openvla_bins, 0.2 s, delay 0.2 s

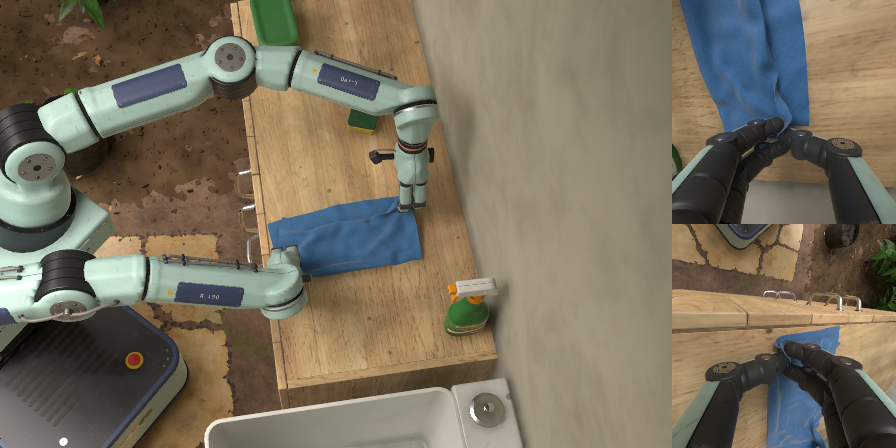R -95 102 1801, 1 -6 100, -16 -98 -6, 0, tips 0 -6 173, 15 9 176, -15 8 176. L 155 -55 1854, 2 59 81, -10 -80 59, 0, tips 0 5 172, 15 -9 176, -15 -4 174. Camera 2509, 1 -44 -90

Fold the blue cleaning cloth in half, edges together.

128 128 128 128 128 128 0 128 128 128 128 128 128 128 128 128 127 127 134 108 131 127 0 128 128 128 128 128 128 128 128 128
